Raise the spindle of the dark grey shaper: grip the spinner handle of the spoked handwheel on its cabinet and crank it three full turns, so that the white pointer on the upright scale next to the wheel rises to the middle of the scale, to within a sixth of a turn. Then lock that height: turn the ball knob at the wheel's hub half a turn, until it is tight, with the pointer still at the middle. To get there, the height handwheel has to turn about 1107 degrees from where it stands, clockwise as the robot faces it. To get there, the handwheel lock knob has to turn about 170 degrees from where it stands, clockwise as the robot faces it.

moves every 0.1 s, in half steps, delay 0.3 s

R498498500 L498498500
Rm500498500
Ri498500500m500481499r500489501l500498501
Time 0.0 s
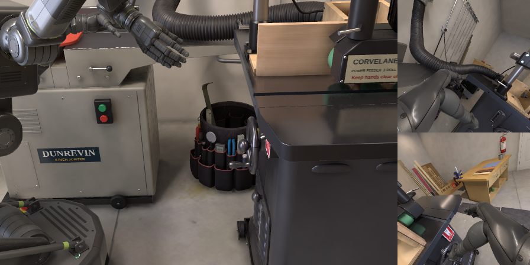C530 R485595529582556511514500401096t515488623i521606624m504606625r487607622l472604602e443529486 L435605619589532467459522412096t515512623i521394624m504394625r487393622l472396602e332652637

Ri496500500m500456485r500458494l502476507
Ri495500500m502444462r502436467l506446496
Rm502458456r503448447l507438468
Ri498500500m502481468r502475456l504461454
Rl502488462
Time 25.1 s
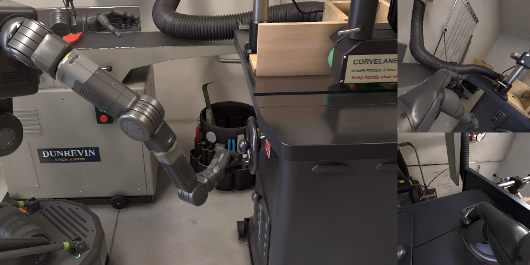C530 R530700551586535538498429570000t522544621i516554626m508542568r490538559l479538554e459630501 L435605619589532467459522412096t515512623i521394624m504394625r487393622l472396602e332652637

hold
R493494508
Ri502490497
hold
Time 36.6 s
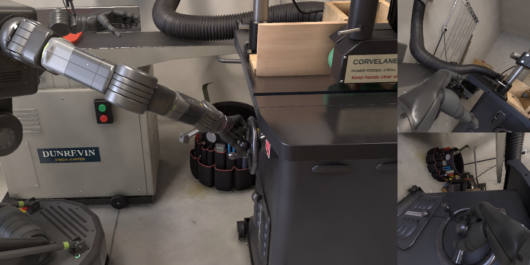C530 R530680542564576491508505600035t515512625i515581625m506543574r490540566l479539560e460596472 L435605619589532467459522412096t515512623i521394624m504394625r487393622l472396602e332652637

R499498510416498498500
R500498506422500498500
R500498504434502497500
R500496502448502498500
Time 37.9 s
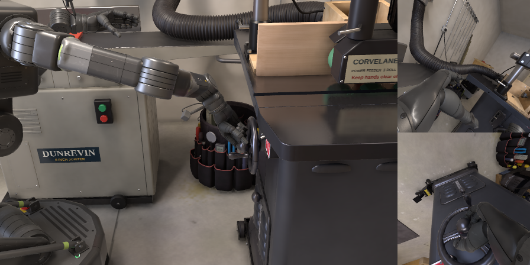C530 R531679542565540435508581557035t515512625i515581625m506543574r490540566l479539560e470603499 L435605619589532467459522412096t515512623i521394624m504394625r487393622l472396602e332653637

Rt500504500i500494500
Rt500504500i500499500
Rt500505500
Rt500505500
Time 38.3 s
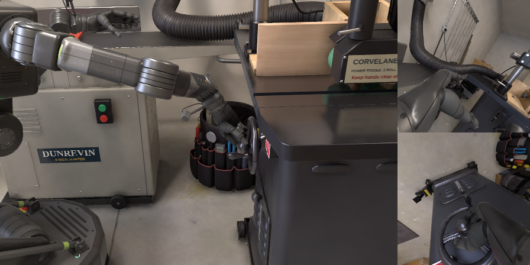C530 R531680542565540435508581558026t515519625i515575626m506543574r490540566l479539560e470603499 L435605619589532467459522411096t515512623i521394624m504394625r487393622l472396602e332653637

Rt500504500
Rt500505500i500499500
Rt500505500
hold
Rt499505500
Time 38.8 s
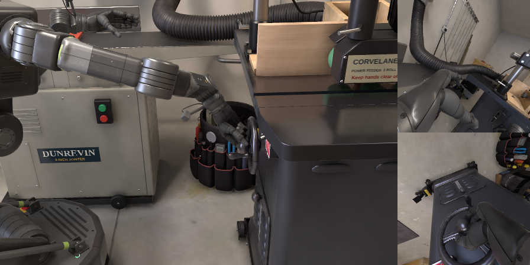C530 R531680542565540435508581558021t516524625i515577626m506543574r490540566l479539560e470603499 L435605619589532467459522412096t515512623i521394624m504394625r487393622l472396602e332653637

Rt500506498i501492498
Rt502523492i503475494m500500498r500501498l500500498
Rt505537483i506460485m500500497r500500497
R500498494506500500500t505541479i506456481m500500497l501500497
R507500482522500500500t506541478i507456480m500500497r500500497
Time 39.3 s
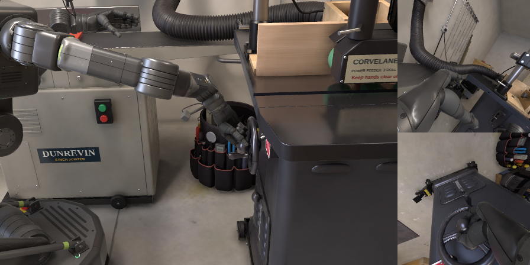C530 R531680542565540435508581558015t515529624i515575625m506544573r490540565l479539559e470603499 L435605619589532467459522412096t515512623i521394624m504394625r487393622l472396602e332653637

R512502475534500500500i508457481m500500497r500500497l501500498
R514506471540502501500t507540479m500500497l500500498
R514508469540502501500m500500498r500500497l500500498
R517510465540504499500t509539479i505461482m500500498l500500498
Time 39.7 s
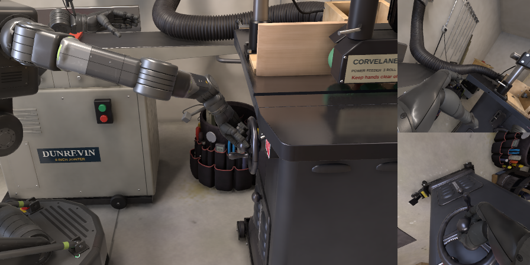C530 R532680541566550443506571570012t513532623i516571625m506546567r490540561l479539556e469602494 L435605620589532467459522411096t515512623i521394624m504394625r487393622l472396602e332653637

R517510463540504501500t508540479r500501497l500501498
R517512463542506501500
R517514463540506501500l500501498
R517516463542506501500t510542479r499501498
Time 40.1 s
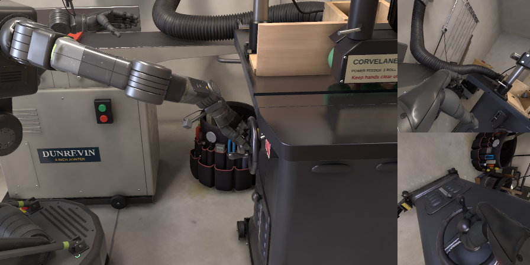C530 R532682542566562457506553585013t510530623i517567624m506549565r490540559l479540554e466600485 L435605620589532467459522411096t515512623i521394624m504394625r487393622l472396602e332653637

R515516463534504502500
R515516463520504503500
Rr500502499l500501499
hold
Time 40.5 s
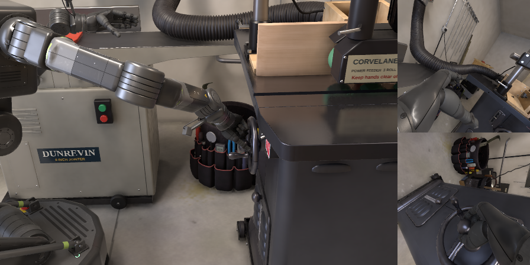C530 R532682542566571476506527596012t510530623i518564624m506549565r490541556l478541552e463599478 L435605620589531467459522412096t515512623i521394624m504394625r487393622l472396602e332653637

R515516465 L500498498
R515516465502504502500
R517520465514504503500
R517522465528504504500
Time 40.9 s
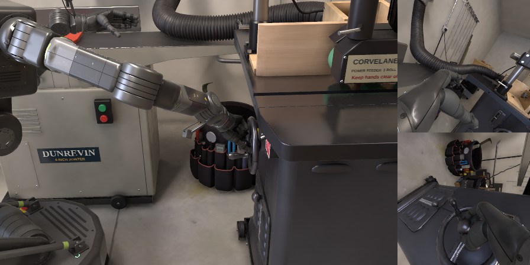C530 R532682542566572477506525597012t510530623i518564624m506549565r490543556l478542551e462599477 L434605620589532467459522411096t515512623i521394624m504394625r487393622l472396602e332653637

R517526465538504505500
R516528467540504505500 L504498496
R514530469540504505500
R514532469538504507500
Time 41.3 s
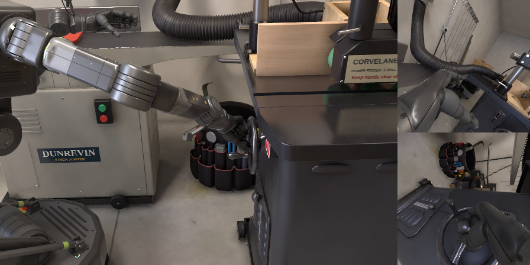C530 R532682543566574489506510599012t509529623i518563624m506549564r490543556l478542551e461600475 L434605620589531467459522411096t515512623i521394624m504394625r487393622l472396602e332653637

R514534471538504507500
R514536473540502507500e478550494
R514536473534502504500e482546499
R514536473520502505500
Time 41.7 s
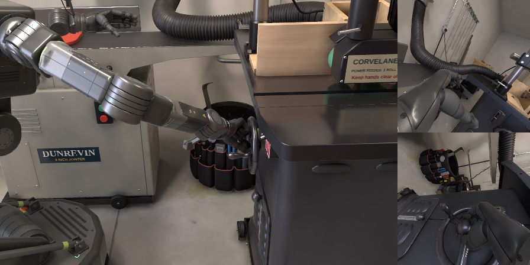C530 R533682544565575510506482598013t509528623i518562624m506549564r490543556l478542551e457606471 L434605620589531467459522411096t515512623i521394624m504394625r487393622l472396602e332653637

hold
hold
R512538477518502505500
R512540477534502506500
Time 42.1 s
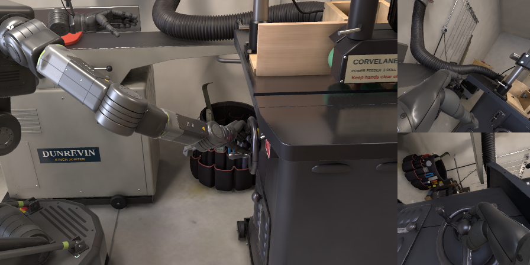C530 R533682544565574518506472596013t509528623i518562624m506549564r490543556l478542551e454611469 L434605620589531467459522411096t515512623i521394624m504394625r487393622l472396602e332653637

R512542479544502507500
R509544481546500507500
R511546483544500507500
R511548489544500507500
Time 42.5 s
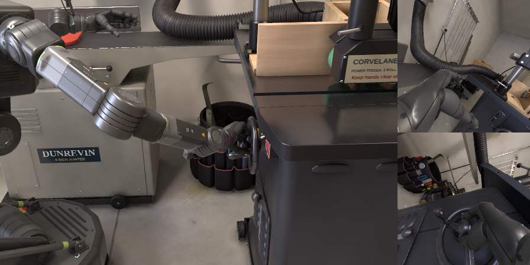C530 R533682544565569532506453588013t507527623i518562624m506549565r490543556l478542551e452615470 L434605619589531467459522412096t515512623i521394624m504394625r487393622l472396602e332652637

R511548493542500507500 L508502501
R511548493540500507500
R509548493528498506500
R506508500494500502500 L508502501
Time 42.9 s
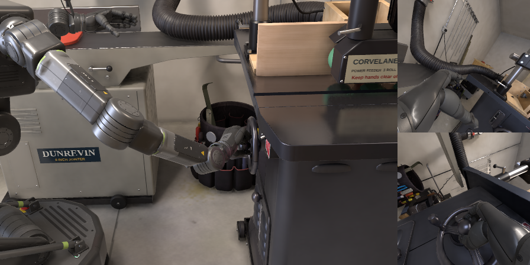C530 R533682545565558549507431572013t508527623i518561624m506549564r490543556l478542551e450623473 L434605619589531467459522412096t515512623i521394624m504394625r487393622l472396602e332652637

R508506505
hold
Rm500497500
hold
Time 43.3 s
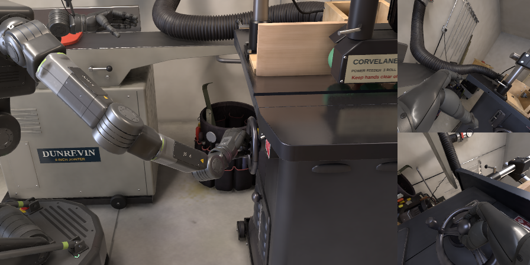C530 R533682545565558548507432573012t510527623i518561623m506548563r490543556l478542551e450623472 L435605619589532467459522412096t515512623i521394624m504394625r487393622l472396602e332653637

R500498502498500500500
hold
R498498500
hold
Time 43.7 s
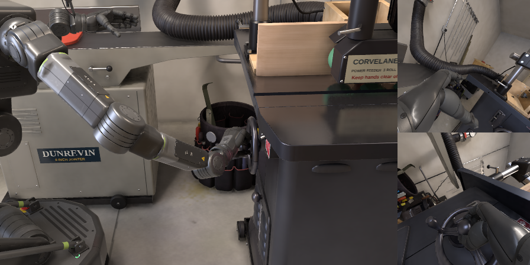C530 R533682545565558548506432573013t510526623i518561624m506548563r490543556l478542551e450623472 L435605619589532467459522412096t515512623i521394624m504394625r487393622l472396602e332653637

Rt509541483i503473486m500498500
Rt504520495i501487495m500499500
R498498502t501500500i501500500m500500501
Rt500499500i500501500
Rt500499499i500502500
R498500500t500499499i499503500 L498500502
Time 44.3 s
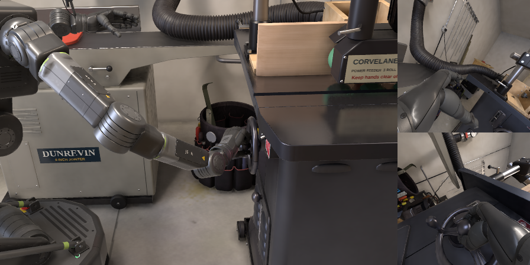C530 R533681545565558549506432573015t510524624i519562624m506548563r490543556l478542551e450622472 L435605619589532467459522412096t515512623i521394624m504394625r487393622l472396602e332653637

Rt501497500i500505501r500500501l500500501
Rt503491500i498514501m500499504r500498504l500498504
Rt505485501i498519502m500496507r500499503l500499503
Rt504484501i498521501m500494510r500498506l501498505
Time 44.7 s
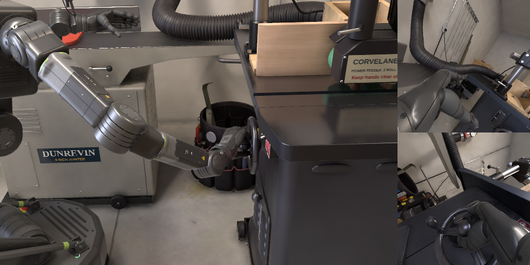C530 R533681545565558549506432573021t510521623i518566624m506548563r490543556l478542551e450622472 L435605619589532467459522412096t515512623i521394624m504394625r487393622l472396602e332653637

Rm500496511r500499505l500500503
Ri499506499m500499509r500500504l500500503
Rm500501510r500500502l500500502
R506506504502500502500m500501510r500500502
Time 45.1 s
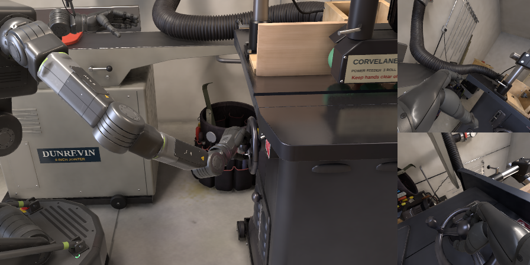C530 R532681544565558549506432573045t514505625i516589626m506541569r490540563l478540557e450622471 L435605619589532467459522412096t515512623i521394624m504394625r487393622l472396602e332653637

R508510507m500502510l501500501
R508510505m500503510r500500502l501500501
R506508502500500502500m499504510 L502500502
R502504502m499504511
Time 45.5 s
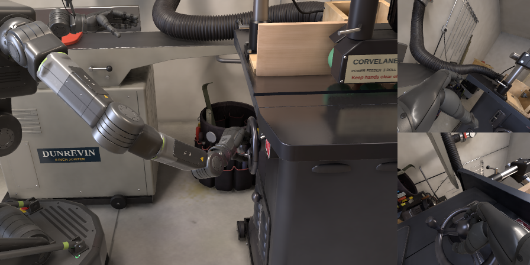C530 R532681544565557549506431572046t515504625i515589625m507541571r490541565l478540558e449622471 L434605619589532467459522412096t515512623i521394624m504394625r487393622l472396602e332653637

R498500500m499505511l500499501
R486492499500502500500
R472486496498504496500
R456480499499508486500m499504505
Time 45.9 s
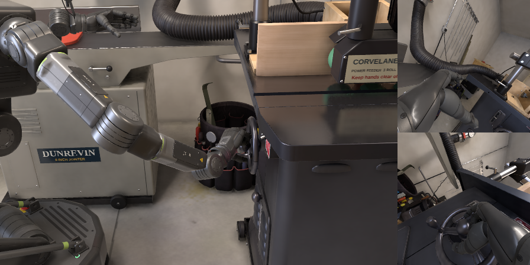C530 R532681543565558550507431572047t515504625i515589625m506542575r490541566l479540559e449622471 L435605619589532467459522412096t515512623i521394624m504394625r487393622l472396602e332653637

R444474498502514478500m500499497 L496498502
R438474502502518472500m500497493
R437476506502520470500m501497492
R439476512502522470500e441544480
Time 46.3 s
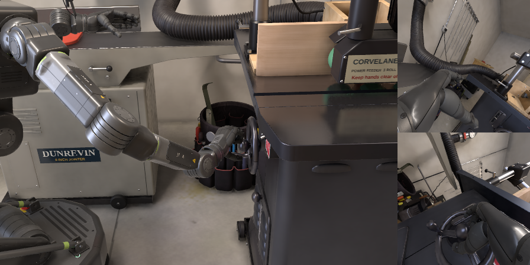C530 R523677543574551545505430571049t515504625i515589625m506546582r490541566l479539560e444620464 L435605620589532467459522412096t515512623i521394624m504394625r487393622l472396602e332653637

R438474522502522470500
R438472528502518474500
R440472530502514478500
R448476526499508486500 L498498500
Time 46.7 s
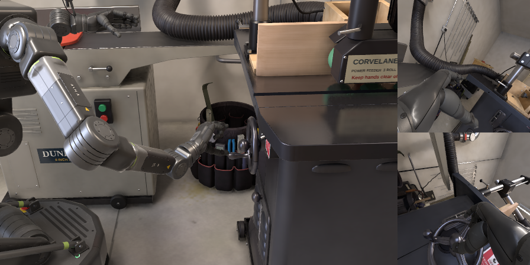C530 R512672545588534533501429570048t515504625i515589625m506544575r490541566l479539560e432628459 L435605619589532467459522412096t515512623i521394624m504394625r487393622l472396602e332653637

R460482521
R477488512500500498500
R490494505
hold
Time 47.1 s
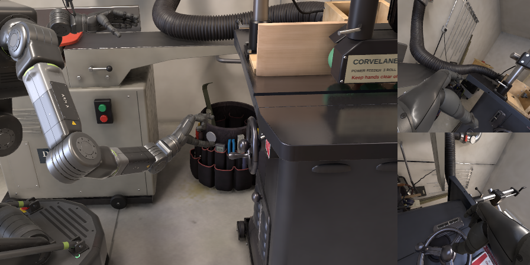C530 R503668549592527529499429570048t515504625i515589625m506544575r490541566l479539560e423635459 L435605619589532467459522412096t515512623i521394624m504394625r487393622l472396602e332653637

R498498502
hold
hold
hold
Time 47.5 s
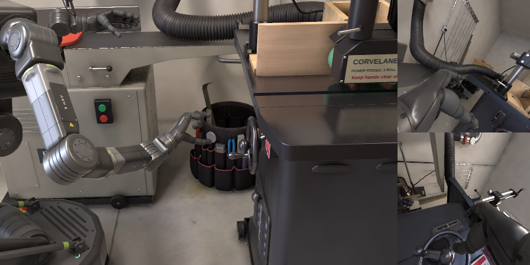C530 R502668550592527529499429570048t515504625i515589625m506544575r490541566l479539560e422636459 L435605619589532467459522412096t515512623i521394624m504394625r487393622l472396602e332653637

hold
hold
hold
hold
